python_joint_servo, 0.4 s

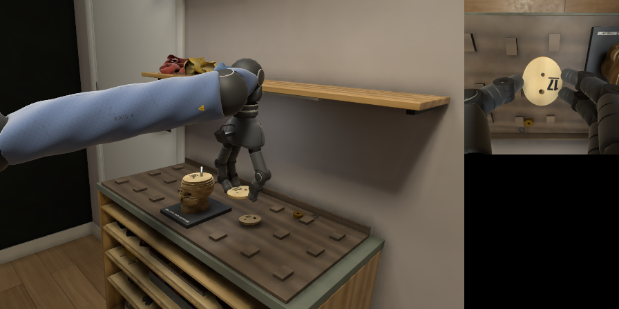R joints 36 11 33 69 -38 -107 -69, 859 -608 141, 2 -1 -100, 31 95 0, 51, tips 0 -37 176, 15 36 178, -15 37 178. Torso joints 946. Base. Camera 199 -953 441, 83 48 -28, 51 -86 4
arm.servo_j([0.625, 0.198, 0.577, 1.210, -0.655, -1.868, -1.208])
arm.gripper.move(0.051)
arm.move_thumb(0.000, -0.037, 0.176)
arm.move_index(0.015, 0.036, 0.178)
arm.move_middle(-0.015, 0.037, 0.178)
torso.move(0.946)
base.move(0.000, 0.000, 0.000)

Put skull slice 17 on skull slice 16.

arm.servo_j([0.651, 0.113, 0.525, 1.273, -0.637, -1.945, -1.179])
arm.gripper.move(0.037)
arm.move_thumb(0.000, -0.023, 0.173)
arm.move_index(0.015, 0.025, 0.176)
arm.move_middle(-0.015, 0.025, 0.176)
base.move(0.000, 0.000, 0.001)
